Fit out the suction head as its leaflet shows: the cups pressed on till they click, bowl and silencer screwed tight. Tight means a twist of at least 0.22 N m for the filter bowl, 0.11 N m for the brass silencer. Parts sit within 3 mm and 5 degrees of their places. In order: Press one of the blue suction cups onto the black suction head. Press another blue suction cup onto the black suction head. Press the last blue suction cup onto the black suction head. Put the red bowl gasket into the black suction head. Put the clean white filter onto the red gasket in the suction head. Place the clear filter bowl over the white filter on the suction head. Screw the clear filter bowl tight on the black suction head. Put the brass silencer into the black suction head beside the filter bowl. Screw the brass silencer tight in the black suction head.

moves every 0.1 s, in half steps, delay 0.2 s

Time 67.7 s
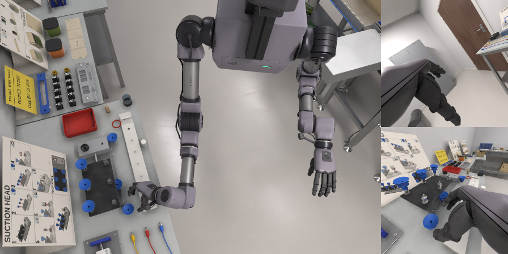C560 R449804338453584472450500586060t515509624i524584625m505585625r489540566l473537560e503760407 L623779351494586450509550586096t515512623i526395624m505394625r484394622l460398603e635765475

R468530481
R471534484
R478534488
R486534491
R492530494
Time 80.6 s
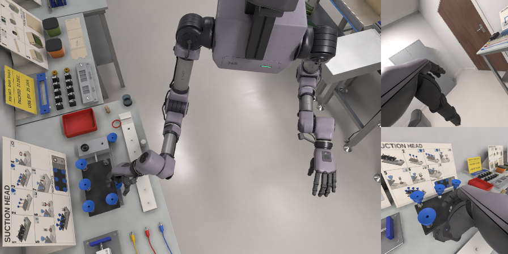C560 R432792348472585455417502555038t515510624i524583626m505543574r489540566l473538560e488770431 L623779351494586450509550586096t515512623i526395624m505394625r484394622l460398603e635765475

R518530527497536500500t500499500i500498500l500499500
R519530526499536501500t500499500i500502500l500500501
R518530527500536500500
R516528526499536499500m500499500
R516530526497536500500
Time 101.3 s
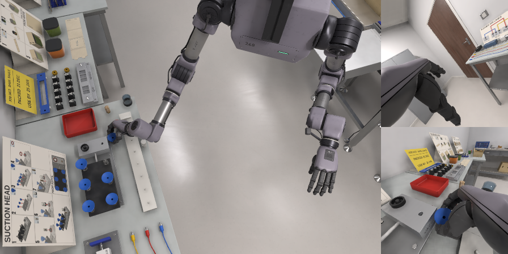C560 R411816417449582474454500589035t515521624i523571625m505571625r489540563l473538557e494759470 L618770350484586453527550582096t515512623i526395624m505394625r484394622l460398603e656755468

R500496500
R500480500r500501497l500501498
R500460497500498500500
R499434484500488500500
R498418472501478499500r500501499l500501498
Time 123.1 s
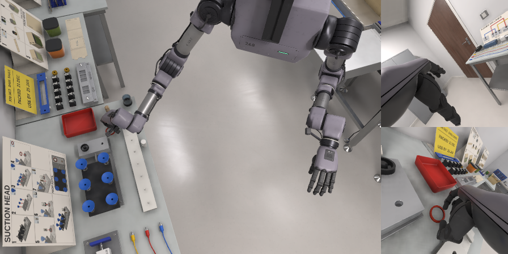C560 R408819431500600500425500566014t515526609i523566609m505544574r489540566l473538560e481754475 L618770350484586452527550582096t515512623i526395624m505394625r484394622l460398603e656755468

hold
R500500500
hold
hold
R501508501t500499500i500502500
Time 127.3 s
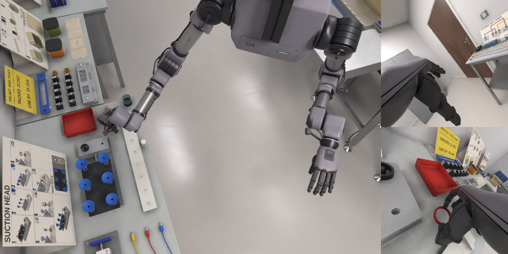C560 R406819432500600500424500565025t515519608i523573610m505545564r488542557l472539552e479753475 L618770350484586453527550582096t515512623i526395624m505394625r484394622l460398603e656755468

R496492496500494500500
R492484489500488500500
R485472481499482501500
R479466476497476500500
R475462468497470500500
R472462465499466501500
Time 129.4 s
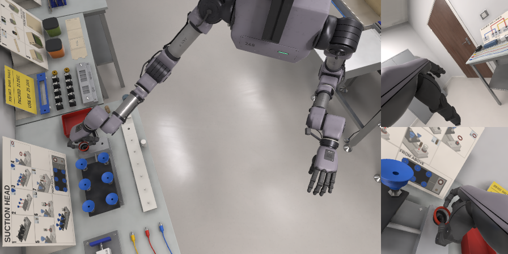C560 R383809403499600494401499489025t515519608i523573610m505545564r488542557l472539552e469744460 L618770350484586452527550582096t515512623i526395624m505394625r484394622l460398603e656755468

hold
R500508500499500499500t502505499
R500516500
R499518499497500500500
R500516500
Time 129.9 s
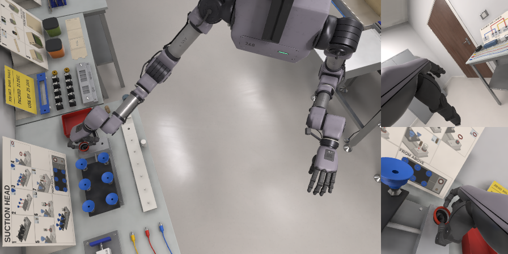C560 R383810403500600494401499489025t516519608i523573610m505545564r488542557l472539552e469744459 L618770350484586453527550582096t515512623i526395624m505394625r484394622l460398603e656755468

R500514500
R500514500
hold
hold
hold
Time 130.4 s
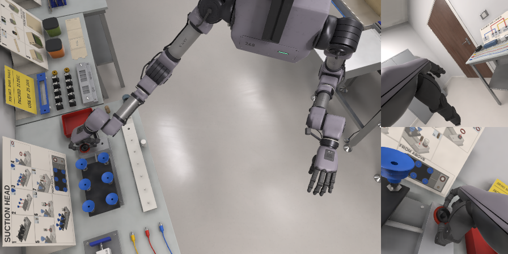C560 R382814403500600492401499489025t516519608i523573610m505545564r488542557l472539552e470743457 L618770350484586452527550582096t515512623i526395624m505394625r484394622l460398603e656755468

Rt501502500i500498499
Rt500501500i500499500
Rt500499500i500501500
hold
Rt500498500i500502500
Rt500498500i500502500
Rt500495502i500506502m500500501
Rt500496502m500499505r500499504l500499504
Ri500503502m500500506r500499505l500498505
Rm500500506r500499506l500498505
Rt499499501m500500505r500499505l500499504
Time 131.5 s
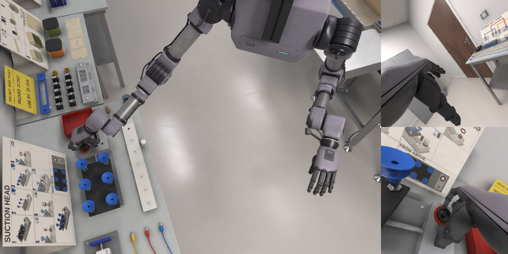C560 R382814402500600492401499489032t516515609i524578611m505544566r488542558l473539553e470743457 L618770350484586453527550582096t515512623i526395624m505394625r484394622l460398603e656755468

Rm500499504
hold
Rr500500501
hold
R501498501
R501486501t499499501
R499468501l500500501
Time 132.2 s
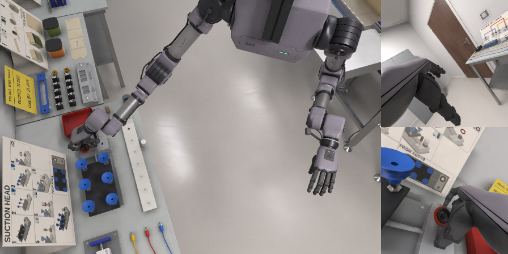C560 R382814402500600492401499489032t516514610i524579612m505543574r489540566l473537559e470743457 L618770350484586452527550582096t515512623i526395624m505394625r484394622l460398603e656755468

R499454501
R499454501t501500500
R501464501
R501478501t501501499
hold
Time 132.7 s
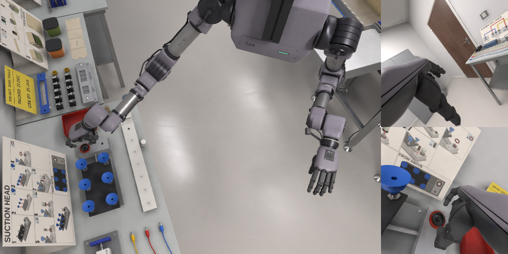C560 R382806403499600493401498489033t515513611i524579612m505543574r489540566l473537560e468744462 L618770350484586453527550582096t515512623i526395624m505394625r484394622l460398603e656755468

R500498500
hold
hold
Rt500499501i500501501m500500501
Rt499495507i500507508m500501512
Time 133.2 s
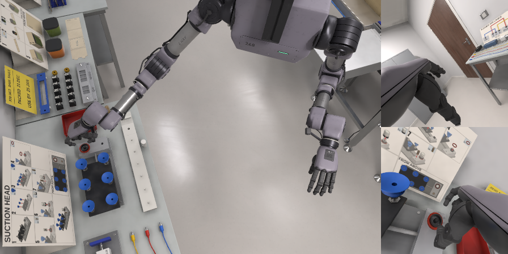C560 R383803403500600493401499489032t516514610i524579612m505543574r489540566l473537560e468744464 L618770350484586453527550582096t515512623i526395624m505394625r484394622l460398603e656755468

Rt499487513i501516513m500510532
Rt500479511i502521510m500538546
Rt500481506i501516504m500559537
Ri501508500m500544517
Ri500503499m500525501
Rt500498499m500511499
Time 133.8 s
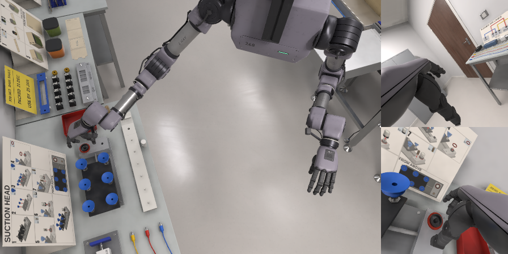C560 R383803403500600493401499489082t515493624i526603625m505578623r489540566l473537560e468744464 L618770350484586453527550582096t515512623i526395624m505394625r484394622l460398603e656755468

hold
hold
hold
hold
hold
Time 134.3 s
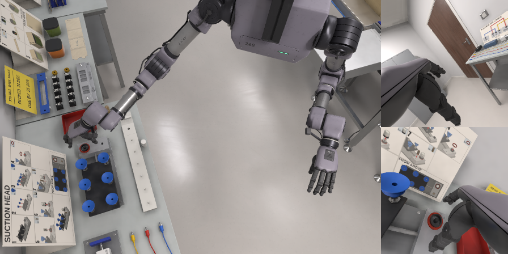C560 R383803403500600493401499489096t515488623i525601626m505606625r489540566l473537560e468744464 L618770350484586453527550582096t515512623i526395624m505394625r484394622l460398603e656755468

R518500505497506500500t500504501i500502499m500499500
R538500511493514501500t500510502i500499500m500495500
R560504517490522504500t500513501i500496499m500492500
R572504520487526504500t500513501i499494499m500490500
R584504522484530504500t500511500i499494499m500490500
R593504525483532505500t500511500i499493499m500489500
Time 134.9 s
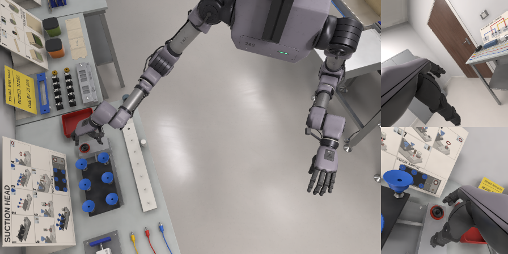C560 R391803405496599488400496501084t515500624i525596627m505600625r489540566l473537560e471747471 L618770350484587453527550582096t515512623i526395624m505394625r484394622l460398603e656755468

R598506525483534505500t500511500i499492500m500489500
R597506523483534505500t500505500i499490500m500489500
R597504523483534505500t500503500i499490500m500489500
R596504525483534505500t500502500i500496500m500495500
R598504525483534505500t500503500i500496500m500496500
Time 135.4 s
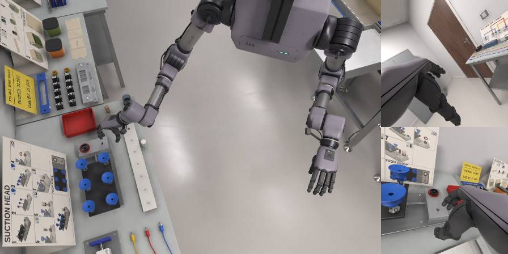C560 R415804410486596475405493530055t515513625i524583626m505583625r489540566l473537560e485756485 L618770350484587453527550582096t515512623i526395624m505394625r484394622l460398603e656755468

R597506523483534505500t500503500i500496500m500498500
R596506522483534505500t500506499m500496499r500500499l500500499
R597506520483534505500t500500499i500499500m500499500r500500501
R589506520484532504500t500499500i500499500r500500501
R580504517486528505500t500498501
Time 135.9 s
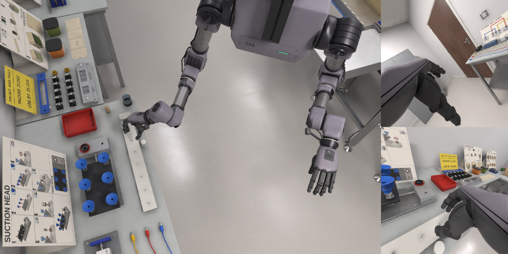C560 R439804416472590467419495558043t515519624i523576625m505576625r489540566l473537559e508762490 L618770350484587452527550582096t515512623i526395624m505394625r484394622l460398603e656755468

R563504514489522505500l500500501
R549502511491518503500t500501500r500500499
R530502508494510500500
R511502503497504500500
hold
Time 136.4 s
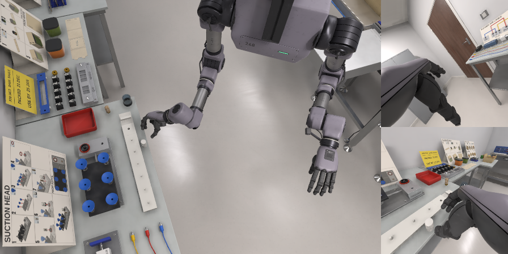C560 R456805420461585465433500574044t515517625i523576626m505576625r489540566l473537560e528763490 L618770350484586452527550582096t515512623i526395624m505394625r484394622l460398603e656755468

hold
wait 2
R493504490
R485512481
R477520473
R474528473
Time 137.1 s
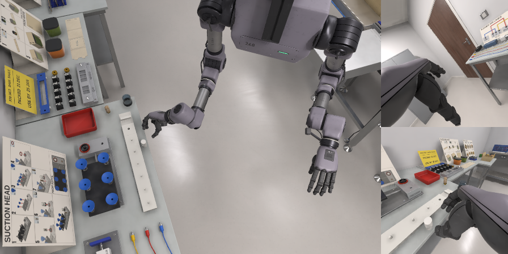C560 R456805420461585465433500575043t515518624i523576626m505576625r489540566l473537560e530763489 L618770350484587453528550582096t515512623i526395624m505394625r484394622l460398603e656755468

R475532474
R481534480
R488534487
R493532493
R496520496
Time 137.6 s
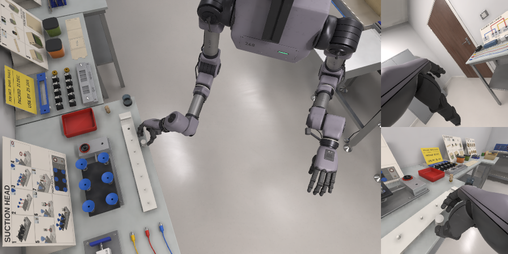C560 R450813413461585465433500575044t515518624i523576626m505576625r489540566l473537560e523764483 L618770350484586452527550582096t515512623i526395624m505394625r484394622l460398603e656755468

R499508499
R500502500
hold
R500500500
hold
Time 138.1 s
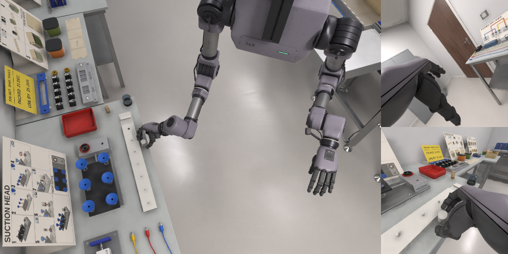C560 R449817412461585465433500575044t515518624i523576626m505576625r489540566l473537560e522764481 L618770350484586452527550582096t515512623i526395624m505394625r484394622l460398603e656755468

Rt500501500i500498500m500499500
Rt500505500i499495500m500495500
Ri499495500
Rt500504500i499495500m500495500
Rt500504500i499494500m500495500
Rt500504500i499494500m500495500
Rt500504500i499494500m500495500
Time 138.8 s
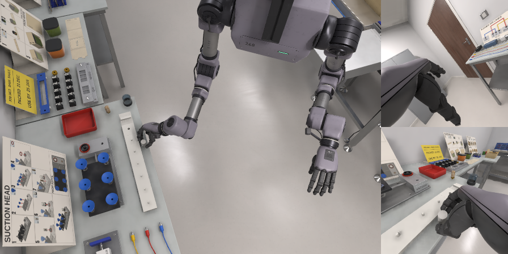C560 R449817412461585465433500575034t515522624i523570626m505571625r489540566l473537560e522764481 L618770350484586453527550582096t515512623i526395624m505394625r484394622l460398603e656755468

Rt500504500i499494500m500495500
Rt500504500i499494500m500495500
Rt500505500i499494500m500495500
Rt500499500i500499499m500495500
Rt500502500i500496499m500499500
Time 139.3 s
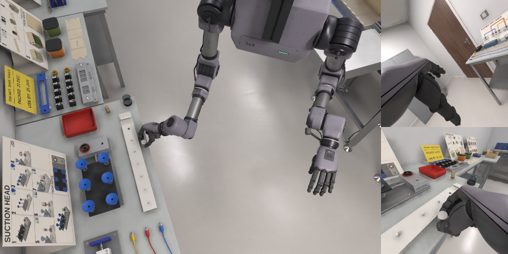C560 R449817412461585465433500575021t515527625i522562626m505563625r489540566l473537560e522764481 L618770350484586453527550582096t515512623i526395624m505394625r484394622l460398603e656755468

Rt501511497i499493498m500497498r500500499l500500499
Rt502520494i499490497m500495497r500500497l500500497
Rt502518495
R500498500t502517495i499489496m500493497r500500497l500500497
R500482500t502517495r500500497l500500498
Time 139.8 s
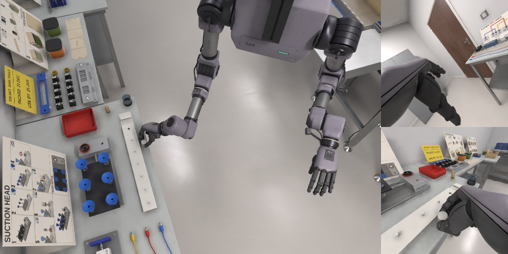C560 R449817412461585465433500575018t515528624i522560626m505561625r489540565l473537559e522764481 L618770350484586453527550582096t515512623i526395624m505394625r484394622l460398603e656755468

R496464498t502518495l500500498
R473446495501498499500r500500497l500500498
R448438492l500500498
R424436487501496499500t503520494i499488496m500492497r500501497l500501498
R408444485501496499500l500501498
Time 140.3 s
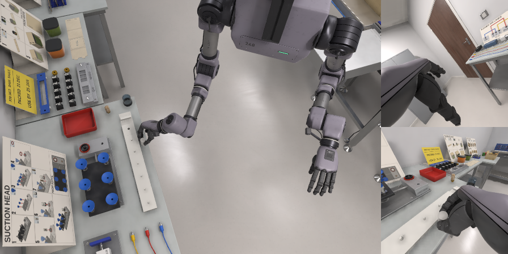C560 R447811412461585465433500574017t514528624i522560626m505561625r489540560l473537555e521764481 L618770350484586453528550582096t515512623i526395624m505394625r484394622l460398603e656755468

R398454484501494499500t503521494r500501498
R396468484501494499500r500501499l500501499
R396482484501494499500t503522493i499487495m500491496r500501499l500501499
R390492484503496500500i499486495r500501499
R391500482503496500500r500501499l500501499
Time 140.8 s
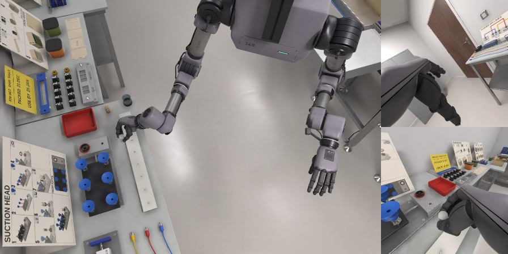C560 R424798408464586464430500571017t515529624i522560626m505561625r488541557l473538552e499761479 L618770350484586453527550582096t515512623i526395624m505394625r484394622l460398603e656755468

R394506482501496499500
R397512485501496499500
R403514485501496499500
R421514487501496499500
R442510492
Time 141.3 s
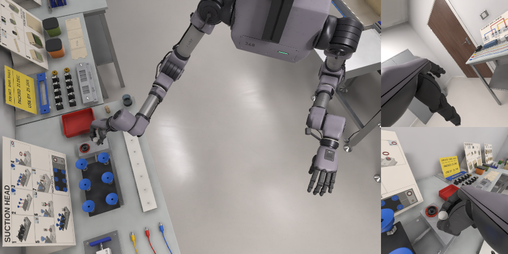C560 R396798404467587464427500568016t515529624i522560626m505561625r488543556l472540551e481753469 L618770350484586452527550582096t515512623i526395624m505394625r484394622l460398603e656755468

R468508495500498500500
R487504498
R499502499
R500502500501500501500
hold
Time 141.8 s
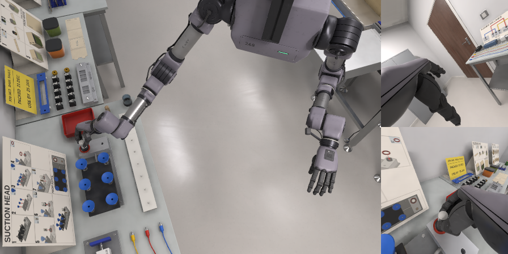C560 R383800402469588464426501567016t515529624i522560626m505561625r488543556l472540551e475748460 L618770350484586452527550582096t515512623i526395624m505394625r484394622l460398603e656755468

hold
hold
hold
R503500500
hold
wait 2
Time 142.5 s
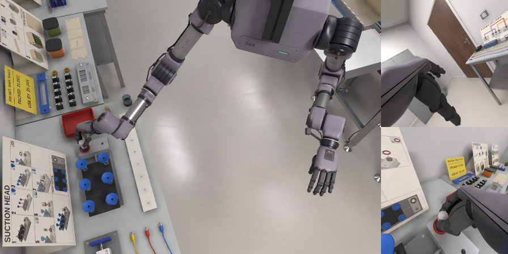C560 R383801402468588464425500567016t515529624i522560626m505561625r488543556l472540551e475748460 L618770350484586452527550582096t515512623i526395624m505394625r484394622l460398603e656755468

R497510500
R496518501500500503500
R497520500
R500516500
hold
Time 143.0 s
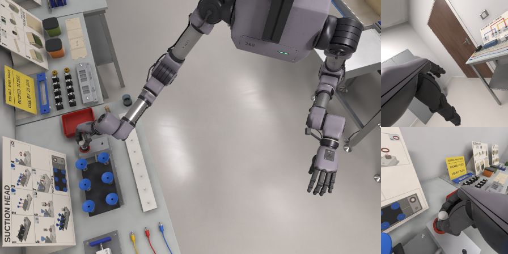C560 R383803402467587464426499567016t515529624i522560626m505561625r488543556l472540551e475748459 L618770350484586452527550582096t515512623i526395624m505394625r484394622l460398603e656755468

hold
hold
hold
R499504501
R499508501
R500510500
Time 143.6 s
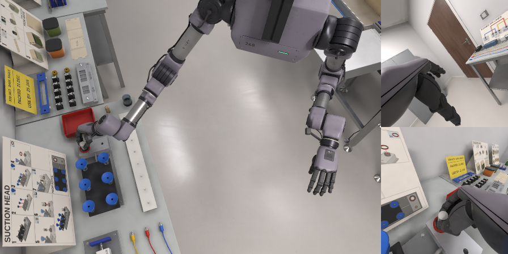C560 R383804402467587464425499567016t515529624i522560626m505561625r488543556l472540551e476748458 L618770350484586453527550582096t515512623i526395624m505394625r484394622l460398603e656755468

R500508500
R500506500
R500504500
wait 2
Rt502512497i499493498m500495498
Rt501500500i500499500m500499500
Rt500499500i500501500m500501500
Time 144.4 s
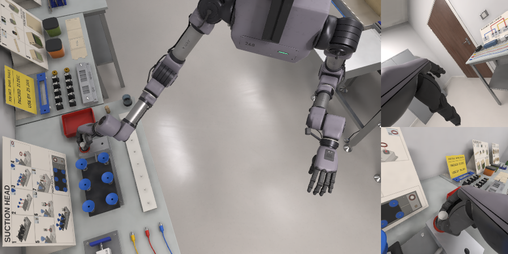C560 R383806402467587464426499567016t515529624i522560626m505560625r488543556l472540551e476748458 L618770350484586453527550582096t515512623i526395624m505394625r484394622l460398603e656755468

hold
Rt499500500i500501500m500501500
Ri500501500m500502500
Rt500496500i501505500m500506500r500500501
Rt500492499i501511499m500510500r500498505l500499504
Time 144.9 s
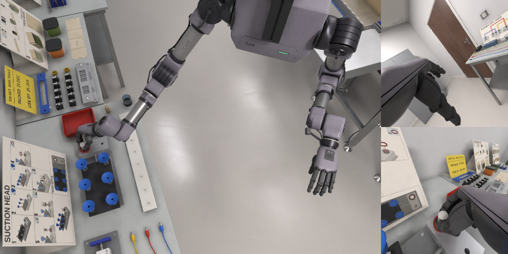C560 R382806402467587464426499567020t515526625i522562626m505562625r488543556l472540551e476748457 L618770350484586453527550582096t515512623i526395624m505394625r484394622l460398603e656755468

Rt500490499i501513499m500511500r500497506
Rt500493500i501510500m500509501r500498507l500499505
Rt500497500m500505500r500499505l500499504
Rt501500500m500502500r500500504l500499504
hold
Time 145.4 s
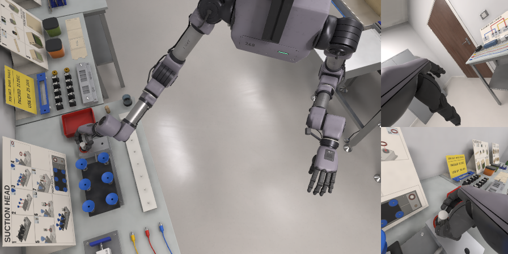C560 R383806402467587464426499567043t515517624i523575625m505574625r489540562l473539555e476748457 L618770350484586453527550582096t515512623i526395624m505394625r484394622l460398603e656755468

Rt500501500
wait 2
R503484503
R510466510
R525452523503494500500
R546454536506486497500
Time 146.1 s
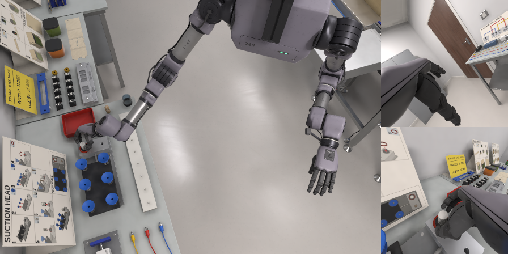C560 R383805402467587464426499567044t515517624i523576626m505576625r489540566l473538559e476748458 L618770350484586452527550582096t515512623i526395624m505394625r484394622l460398603e656755468

R567464549510478496500
R581478558514474495500
R588486563517472495500
R589488561517470495500
R588488563517468495500
